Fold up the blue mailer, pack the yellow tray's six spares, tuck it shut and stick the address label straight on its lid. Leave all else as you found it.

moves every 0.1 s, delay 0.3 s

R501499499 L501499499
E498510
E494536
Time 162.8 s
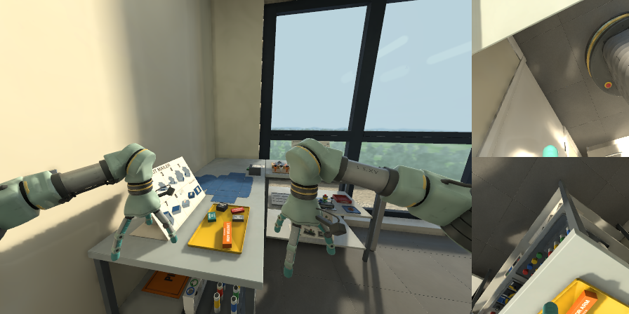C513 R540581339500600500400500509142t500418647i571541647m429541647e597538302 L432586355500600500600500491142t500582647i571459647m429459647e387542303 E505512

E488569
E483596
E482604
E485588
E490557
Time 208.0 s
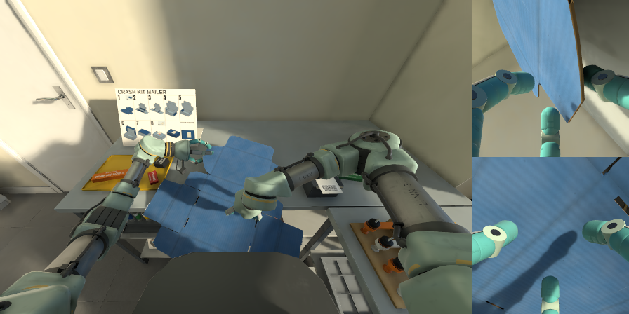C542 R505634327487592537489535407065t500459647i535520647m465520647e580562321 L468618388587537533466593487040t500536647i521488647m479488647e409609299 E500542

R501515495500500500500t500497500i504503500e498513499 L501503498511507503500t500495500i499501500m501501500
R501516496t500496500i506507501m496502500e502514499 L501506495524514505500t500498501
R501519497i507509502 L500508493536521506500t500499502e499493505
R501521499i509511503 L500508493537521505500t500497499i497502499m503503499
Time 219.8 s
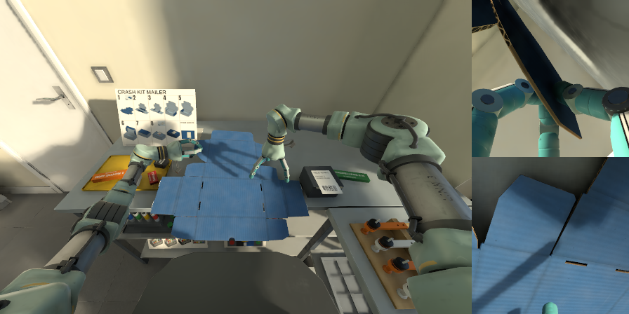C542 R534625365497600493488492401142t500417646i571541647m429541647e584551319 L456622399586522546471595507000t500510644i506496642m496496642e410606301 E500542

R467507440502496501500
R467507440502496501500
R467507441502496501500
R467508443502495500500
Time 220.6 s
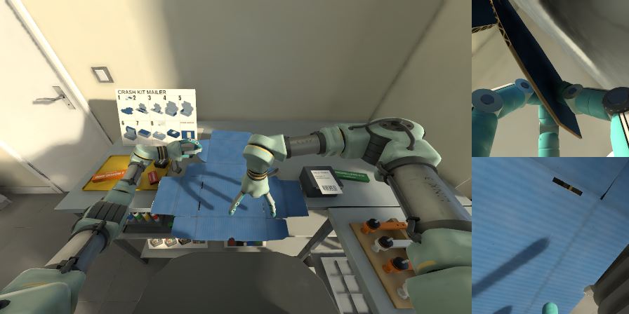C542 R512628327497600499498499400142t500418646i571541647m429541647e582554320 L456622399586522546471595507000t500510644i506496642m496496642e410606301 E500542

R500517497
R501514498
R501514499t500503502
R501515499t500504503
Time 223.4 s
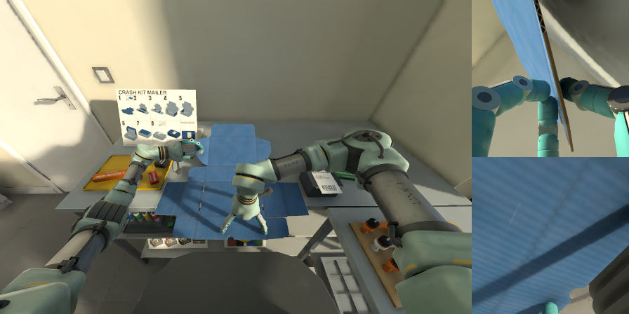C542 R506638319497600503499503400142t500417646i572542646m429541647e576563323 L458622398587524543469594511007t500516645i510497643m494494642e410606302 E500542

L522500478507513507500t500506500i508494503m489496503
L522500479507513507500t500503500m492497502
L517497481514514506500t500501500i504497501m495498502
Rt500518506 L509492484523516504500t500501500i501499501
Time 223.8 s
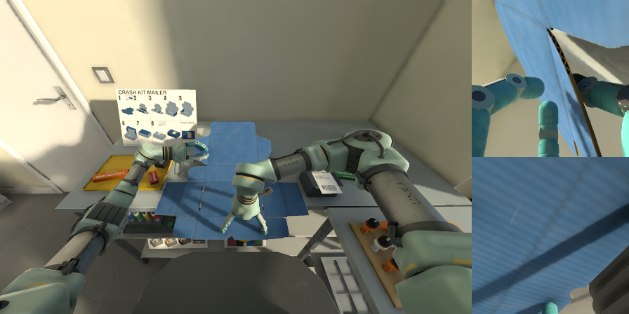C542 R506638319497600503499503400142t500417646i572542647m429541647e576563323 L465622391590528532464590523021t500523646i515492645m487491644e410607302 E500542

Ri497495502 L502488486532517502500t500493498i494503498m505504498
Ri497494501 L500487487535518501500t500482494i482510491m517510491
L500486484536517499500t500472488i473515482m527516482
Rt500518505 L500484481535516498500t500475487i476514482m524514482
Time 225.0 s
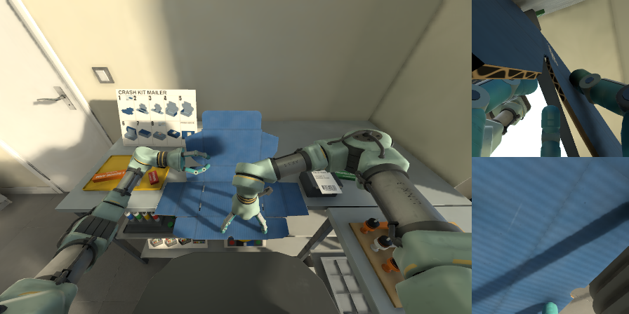C542 R506638320497600503499503400142t500418647i571540647m429541647e576562323 L469612368598514511488514598032t500528649i519489646m481489646e403612294 E500542

L500509464536505503500t500494497
Rt500518504 L500512467535504503500t500494498
Ri498499500 L500512472t500494498
Rt500517504i498499500 L500512478507501500500e499511480
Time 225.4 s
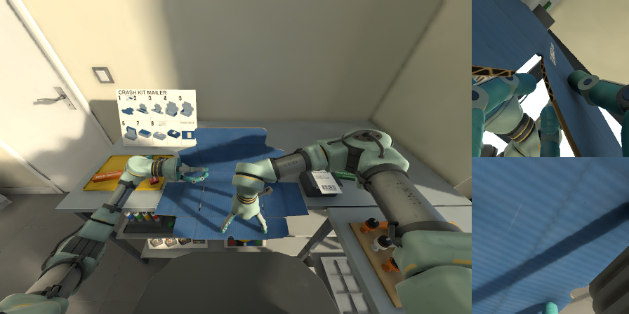C542 R506638320497600503499503400142t500418647i571540647m429541647e575562323 L469613355599512510494470595031t500525648i519488646m481489646e398618283 E500542

Rt500517505 L501510483496500501500
L501511486492500504500t500495498
L501512487492500506500t500493498
Ri499500501 L501512489492499507500t500491497
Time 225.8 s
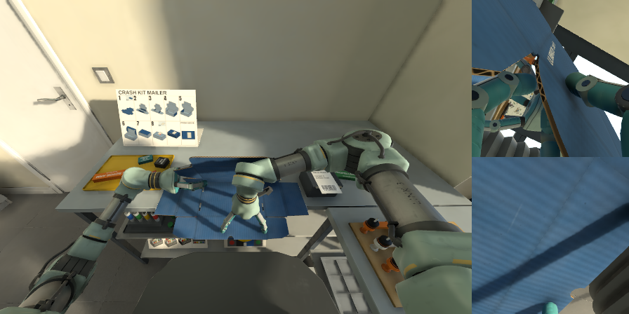C542 R506638320497600503499503400142t500418646i571540646m429541647e575563323 L469617346599512511497448585030t500524647i519488646m481489646e395622273 E500542

L501513491492499507500t500490497
L501513493492499506500t500488496
L501511495493500504500t500487496
Lt500486495
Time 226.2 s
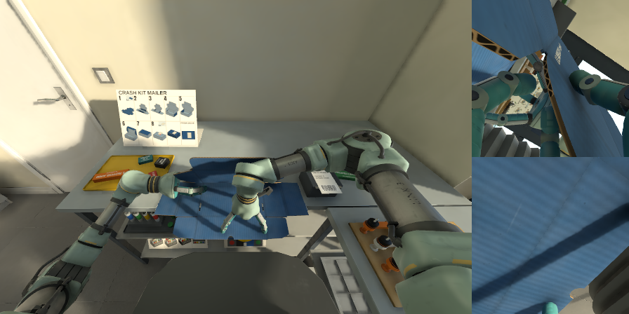C542 R506639320497600503499503400142t500418646i571540647m429541647e575563323 L469620343598518511499454589032t500527648i519488646m481489646e393623270 E500542

L502502499500501500500t500485495
Rt500518506 L502498502503501497500t500484494
Ri499501500 L502493506506502494500t500483494
L502489510507502492500t500484494
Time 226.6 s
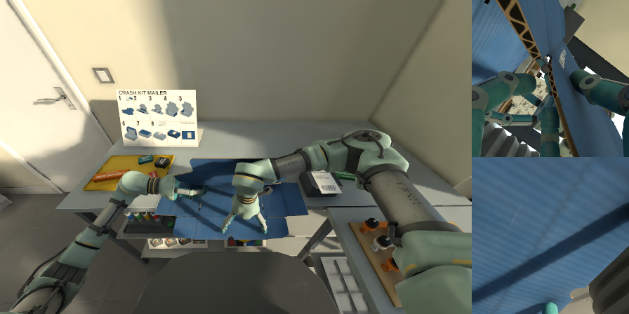C542 R506639320497600503499503400142t500418646i571540647m429541647e575563323 L468622342597522511499458591032t500528648i519488646m481489646e392622269 E500542

Rt500517505 L502484516504502493500t500486494
Rt500516505 L501482522499500495500
Rt500515505 L501481530485498497500t500493496
L501483537470496497500t500499499i501500500m499500500
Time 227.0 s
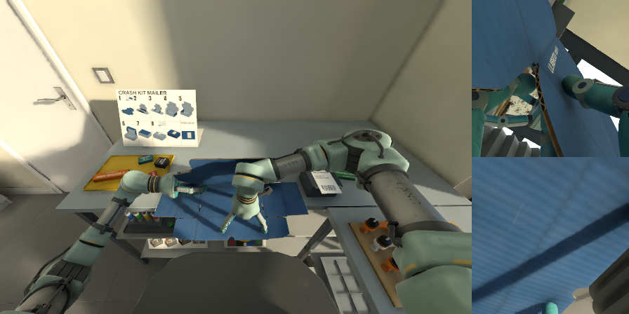C542 R506638320497600504500503400142t500419647i572541646m429541647e575563323 L469619344598514510498451587026t500519646i519488646m481489646e394623271 E500542

Rt500514504i497500501 L501486542460495497500t500503501
L501491543456495497500t500506502i502499500m498499500
Rt500514504 L501497542457495497500t500509502i502499500m497498500
Rt500513504 L501502541458494498500t500509502m498499500e520481536
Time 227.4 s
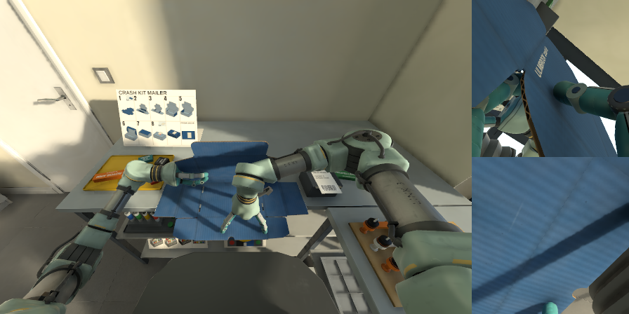C542 R506638320497600504500504400142t500419647i572541646m429541647e576563323 L469613355599512510494470595022t500512642i520488646m481489646e397620279 E500542

L501506538460492499500t500510502i503498500m497498500
L501508533463491502500
Rt500512504 L489506523473493502500t500504501m498499500
L473501512t500501501i501500500
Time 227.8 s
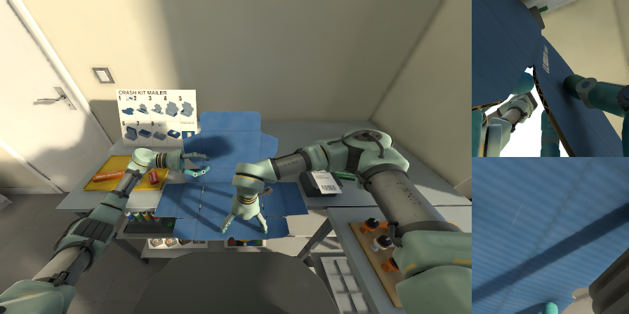C542 R506638320497600504500504400142t500419647i572541646m429541647e575562323 L469613369599513510488521597032t500523645i522487646m478487646e402612292 E500542

Rt500511503 L459498504
Ri497500502 L454496501499499501500t500498500i499501500m501501500
L457499500493497501500t500496499i495503499m505503499
L460502500485493501500t500491497i489506496m511507496
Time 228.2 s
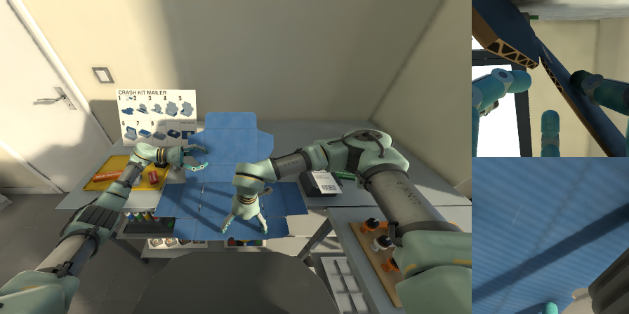C542 R506638320497600503500503400142t500419647i571541646m429541647e575562323 L464614377598518512480548585039t500528647i524486646m476486646e404607299 E500542

Rt500511504i496500501 L470506500474488501500t500484494i481511491m519511491
L479509500467484501500t500482492i479512488m521512488
L487511500463481500500t500488496i486508493m514508493
L489512501462480499500t500509506i512493508m489493508e492510483
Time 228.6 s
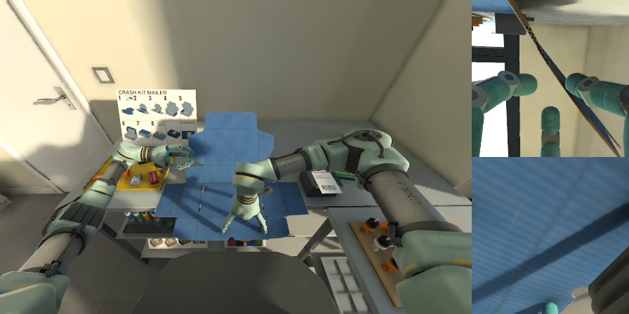C542 R506638320497600503500503400142t500418647i571541647m429541647e576562323 L449615377597520515476557579023t500521645i516491644m484491644e398602298 E500542

L490513501462478498500i512492508m488492508
Ri497501501 L490512501463478497500t500508504i510493506m490493506
Ri497501500 L491511501468480497500
L493508500474484497500
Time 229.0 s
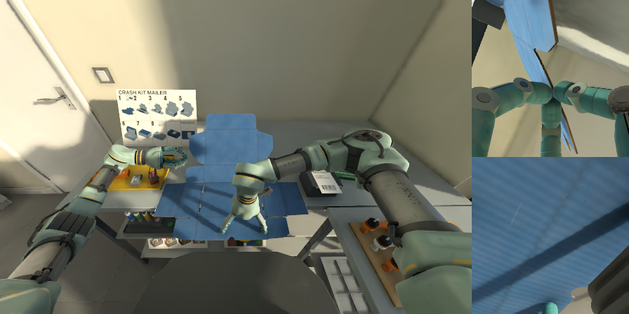C542 R506638320497600503500503400142t500418647i571540647m429541647e576562323 L444619377592529525463583541010t500515644i511495643m490495643e393603293 E500542

Rt500511503 L496505500484489498500
hold
L500500501498498499500
Rt500511504
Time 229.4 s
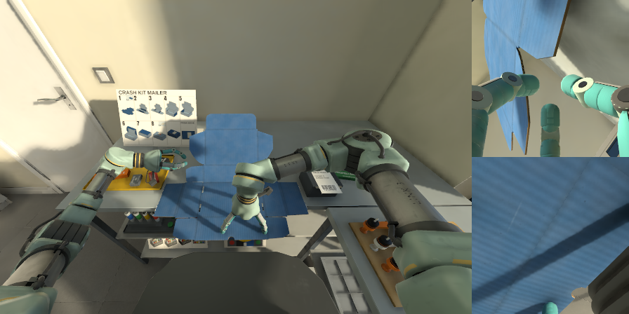C542 R506638320497600503500503400142t500418647i571541646m429541647e576563323 L440623378587537533461592499023t500520646i517490647m483490646e390606289 E500542

hold
L502499500t500499500i499501500m501501500
L507503499496497499500t500497499i496503498m504502498
Ri498500501 L515508498491494496500t500499500i499501500m501501500
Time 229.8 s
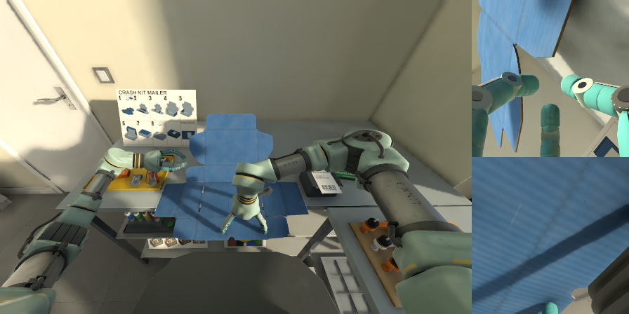C542 R506638320497600503500503400142t500417646i571541646m429541647e576563323 L440623378586537535462592495023t500520646i517490647m483490647e390606288 E500542

Ri498500502 L526516496483488493500t500497499i496502498m504503498
L535520494477484490500t500489495i486508493m514508493
L534514482479489491500t500499500i500500501m500500501
L527502468485499494500t500495498i495504498m507504497
L521493455492510498500t500489494i491511493m515508490
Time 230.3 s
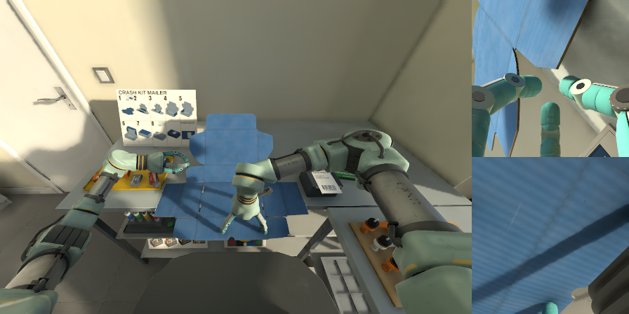C542 R506638320497600503500503400142t500417646i571541646m429541647e576563323 L444626378585537537466593484018t500518646i515492646m485492646e391609286 E500542

Ri498499500 L520488449495515502500t500486493i491517491m518510488e487499486
Rt500511504 L527491455496513505500t500492497i497518496m511505494e492499491
L535492468497508508500t500495498i501514498m507502497
L539495486497501509500t500506504i513498507m492492506
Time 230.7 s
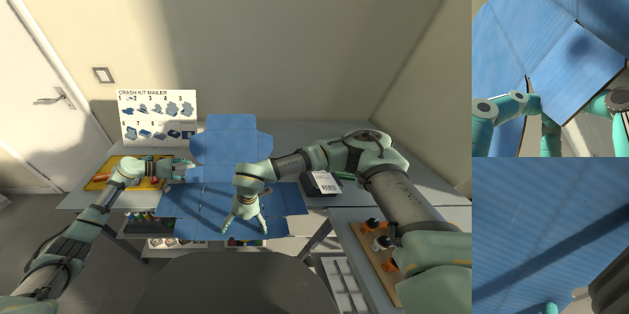C542 R506638319497600503499503400142t500418646i571541647m429541647e576563323 L453626370586537535476590464004t500509643i498485640m494498642e391614280 E500542

L540500499497496509500m492492505
L530502506498494507500t500504502
Li508500503
Li507504501m498498501
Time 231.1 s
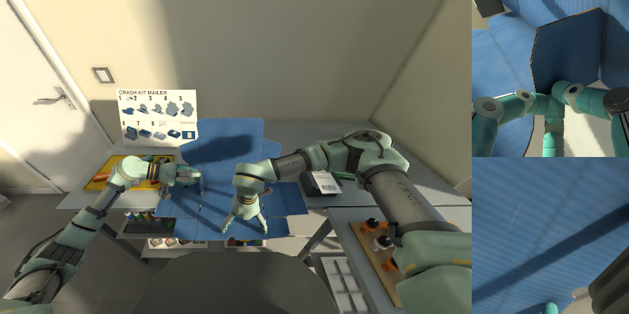C542 R506638320497600503499503400142t500417646i571541646m429541647e576563323 L463624357586545524465586463002t500511645i499491640m493500643e390614279 E500542

Rt500512505 Li503504500
hold
R500499500500500500500 Lm498498501
Ri499500501
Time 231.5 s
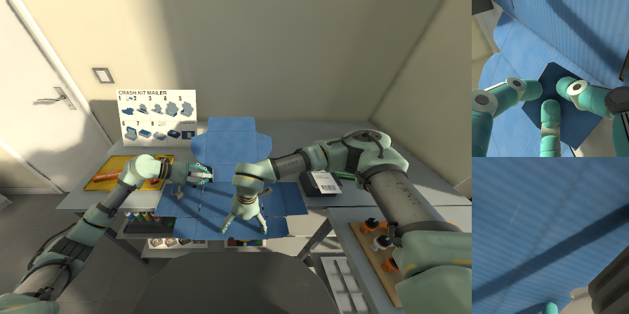C542 R506638320497600503500503400142t500417646i570541647m429541647e575563323 L469625359581551528462583460014t500515647i513490647m487493646e392614282 E500542

Rt500511503i499499501
R501501499t500505501
Rt500503500i498497501 Lm499500501
Rt500502500
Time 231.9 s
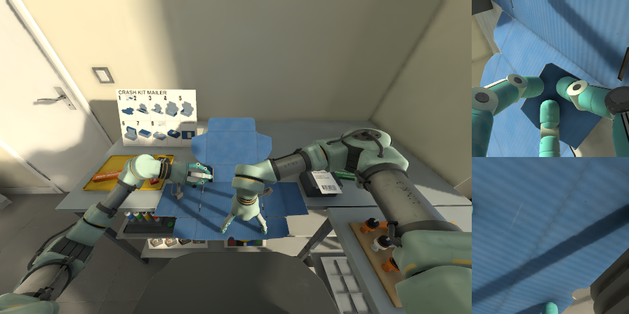C542 R506638319497600506499506400142t500423649i571542646m429541647e575562323 L469625358581551528462583460015t500515647i514492647m487492646e392614281 E500542

Rt500501500i497496501m502499500
R501499498494499499500t500504501i491494504m509495503 L493495495500503498500
R500497498489498498500t500513503i479487506m521489506 L481491488501506496500m501501500
R500492498488498498500t500525504i465479506m534481505 L470490477504509494500m501501499
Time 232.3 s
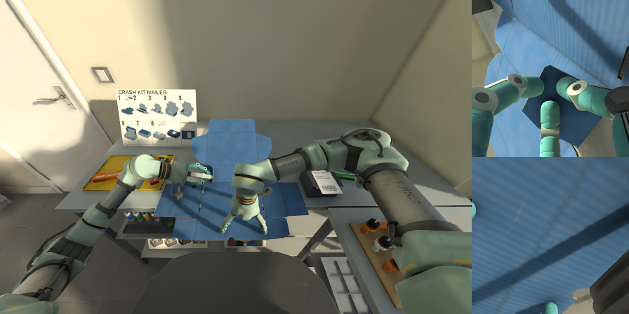C542 R506638319497600504499504400142t500423648i571542646m429541647e575562323 L469625358581551528462583460016t500515647i514492647m485491647e392614280 E500542

R499489497t500533504i460476501m539478501 L466494468507509494500
R500488498t500532502i469482497m530483497 L466498462509509494500
R500488500t500523498i481489494m518489494 L466500460510508495500
R499489506t500505497i497499497m502498497 L467502460510508494500
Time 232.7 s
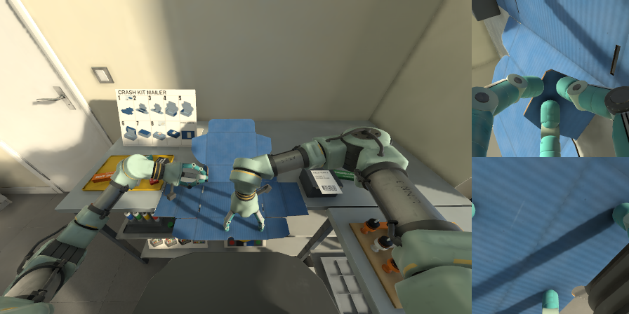C542 R505636319499600497500497400114t500425649i552530652m449530652e574561323 L464623355585548524463585463015t500515647i514492647m486492647e388613277 E500542

R498492509t500494498i507504498m493504498 L469503460510507494500
R497496512500500500500t500490497i522513499m478513499 L471506458509506493500
R496498513t500493499i519511500m482511500 L473507457508505493500
R496499514t500507498i506503499m495503499 L476510455507504492500e492503454
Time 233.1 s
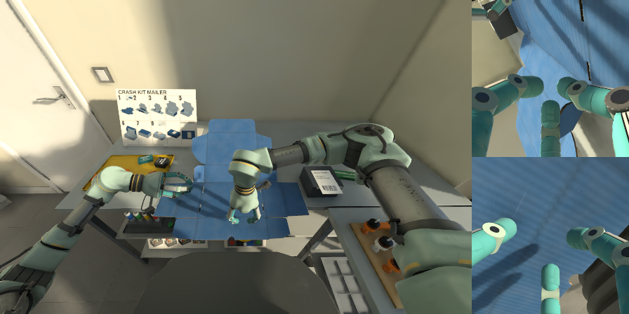C542 R505633319499600493501493400045t500458650i522512648m478512648e574559323 L452623342590539520465591476015t500515647i514492647m487492646e380612263 E500542

R495499515501500500500t500502499i504502499m496502499 L478511454507503491500
R495500515t500492499i509505499m490505499 L480514454507502489500
R495500515t500490500i504503500m495503500 L482516455507501488500
R495500515501499500500t500495500i505503500m495503500 L486523460507501484500
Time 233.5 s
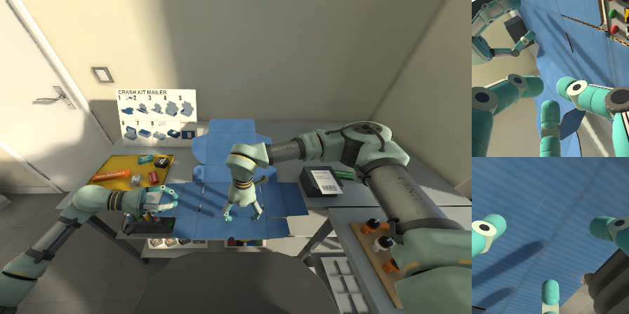C542 R504632324500600493501493400078t500451648i540523647m460523648e573558323 L442625327594530518472595488015t500515647i514492647m487492646e374612247 E500542

R496500515t500499500 L491529467507500479500
R495500515t500496500i506503500m495503500 L498535477507499475500
R495501515501500500500t500499500i502501500m498502500 L503538485506499473500
R495501514 L509538491506499473500
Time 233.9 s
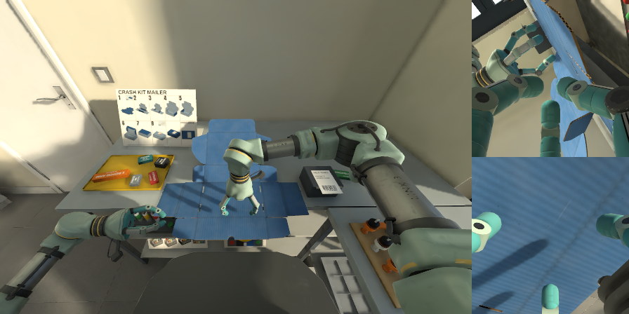C542 R502632329500600494501494400090t500445647i545526647m455526647e570557324 L436631312597515518486599496015t500515647i514492647m487492646e375614231 E500542

R496500514t500503500 L514537494506499473500
R496500514501500501500t500505500i496498500m504497500 L525528496505498477500
R495500515t500501500i500500499m500500499 L536518498504498482500
R495500515502500500500t500503500i496498500m503498500 L545507500503499487500e540524508
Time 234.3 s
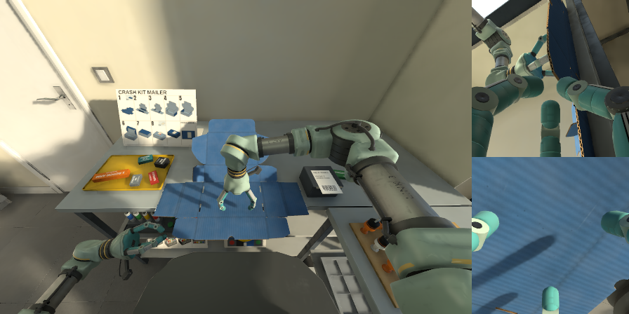C542 R500632334500600494502494400097t500443647i549528647m451528647e567557325 L435641306597487520513599502015t500515647i514492647m487492646e386625230 E500542

R495499514t500500499m502499500 L548502501503499491500
R495500514t500509499i487492499m513492499 L549499501502499492500
R495501514t500503500i496498500m504498500 L549498502502499493500
R496503512t500505501i497499500m503498500 L548497501501499493500
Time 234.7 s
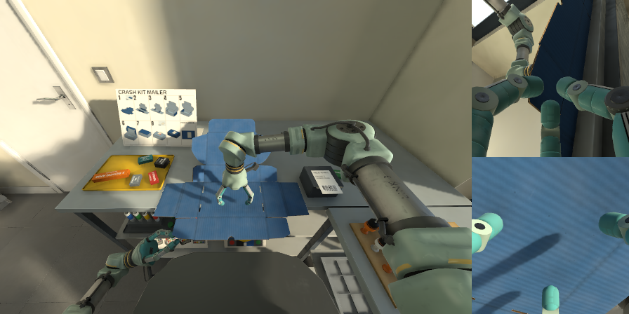C542 R498633340499600495502495400092t500447647i547527646m453527647e564558325 L445650305589458520541591509015t500515647i514492647m487492646e399635235 E500542

R497504510501500501500t500506500i493496499m507496499 L547496502502499494500
R498508507t500501500i499500500m501500500 L541494501501499496500
R499511504t500504499i495497499m505497499 L533491500
R499515501t500512498i487492497m513492497 L526489499500500499500
